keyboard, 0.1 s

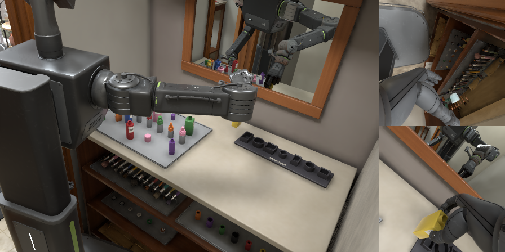R 268 657 1126, -1 100 1, 59 0 81, 41, tips 13 11 104, 20 65 105, 6 65 105, -9 35 47, -18 35 43. L -426 907 940, 90 -22 37, -25 -97 3, 81, tips 13 10 103, 18 -89 104, 3 -90 105, -11 -90 102, -24 -88 86. Base. Camera 1621, 4 56 83, 100 -8 0

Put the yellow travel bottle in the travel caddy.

R> d8 f8 s5 x15
